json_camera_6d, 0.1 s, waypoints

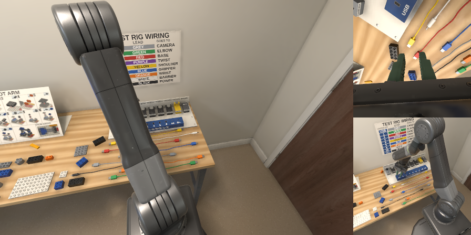R -305 37 818, -31 67 68, 72 63 -29, 25. Base. Head -12 44. Camera 755, 0 -72 -70
{"arm": {"position": [-0.305, 0.037, 0.818], "rotation": [0.622, -0.396, 0.675, 0.719, 0.632, -0.291], "gripper": 0.025}, "base": [0.000, 0.000, 0.000], "head": [-0.209, 0.769]}

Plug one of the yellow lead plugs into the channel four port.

{"arm": {"position": [-0.325, 0.044, 0.824], "rotation": [0.693, -0.116, 0.712, 0.546, 0.729, -0.413], "gripper": 0.025}, "base": [0.001, -0.001, 0.000], "head": [-0.207, 0.767]}
